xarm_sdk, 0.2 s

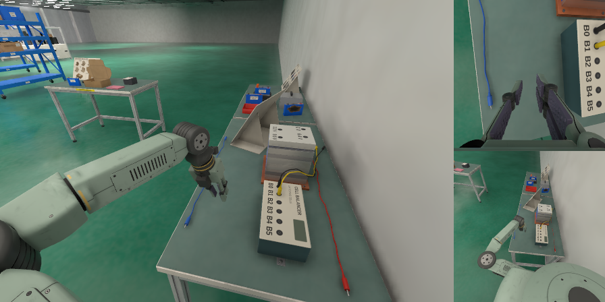R 669 227 121, 30 -15 -94, 6 -98 17, 26. Base. Head 21 32. Camera 240 32 570, 79 31 -52, 36 -93 0
arm.set_servo_cartesian([669.2, 226.9, 120.6, 169.6, -16.6, 6.8])
arm.set_gripper_position(183)
base.move(0.0, 0.0, 0.0)
head.move(21.1, 31.6)

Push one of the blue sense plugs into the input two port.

arm.set_servo_cartesian([648.8, 258.7, 112.6, 171.1, -7.0, 7.2])
base.move(0.1, 0.1, 0.0)
